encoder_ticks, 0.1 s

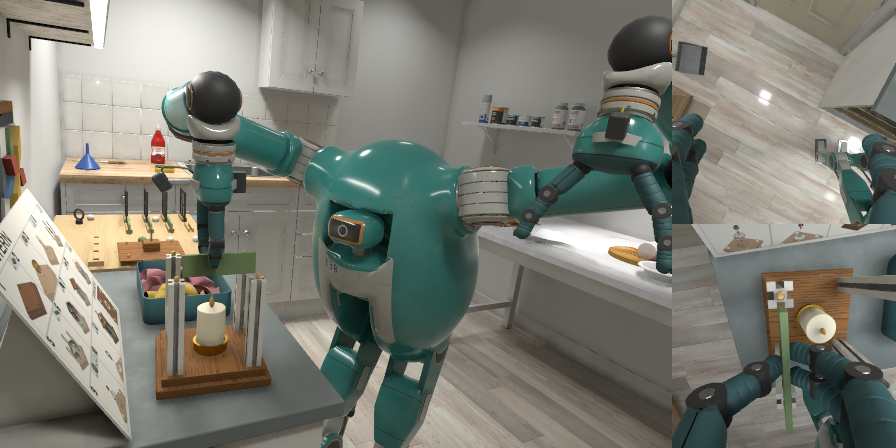R joints 117 37 -75 77 -73 100 8, 493 -17 224, -7 -4 -100, -51 -86 6, 0, tips 0 -8 145, 12 10 146, -12 10 146. L joints 117 125 -67 116 -66 100 -67, 325 453 338, 30 0 -95, 0 -100 0, 126, tips 0 75 145, 12 -74 147, -12 -74 147. Torso joints 453. Base. Camera 915 522 451, -78 -58 -23, -61 79 10
3381,2467,1200,2923,1218,3182,2134,0,0,-8,145,12,10,146,-12,10,146,3376,3465,1283,3373,1293,3186,1286,126,0,75,145,12,-74,147,-12,-74,147,453,0,0,2048

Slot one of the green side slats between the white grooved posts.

3373,2465,1199,2920,1219,3179,2131,0,0,11,136,12,-7,138,-12,-6,139,3376,3466,1284,3374,1293,3186,1286,126,0,75,145,12,-74,147,-12,-74,147,453,0,0,2048
